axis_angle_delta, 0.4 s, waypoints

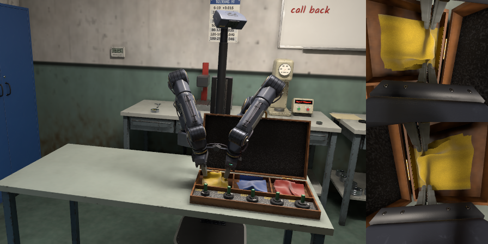R 480 -19 39, -24 19 -95, 97 0 -24, 3. L 478 85 39, -24 -19 -95, -97 0 24, 2. Base. Camera 1858 117 636, -95 -18 -24, -19 98 3

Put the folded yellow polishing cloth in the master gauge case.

right position: 0.0 -0.1 -0.1; gripper: 1.8
left position: 0.0 -0.1 0.0; gripper: 1.7
base: 0.0 0.0 0.0
